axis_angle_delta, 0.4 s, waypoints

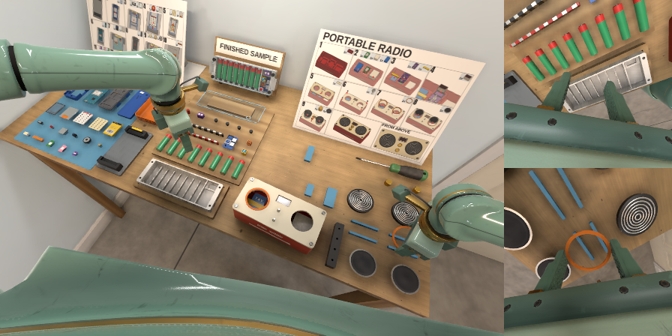R 326 -325 68, 9 -11 -99, 86 -49 13, 63. L 468 256 140, 1 0 -100, -79 -62 -1, 50. Base. Camera 109 12 638, 52 9 -85, 17 -99 0

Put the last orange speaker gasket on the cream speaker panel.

right position: -0.1 6.1 4.0; rotation: 0.54 0.83 -0.14 1.1; gripper: 6.0
left position: 0.0 -0.1 -0.1
base: 0.0 0.0 0.0
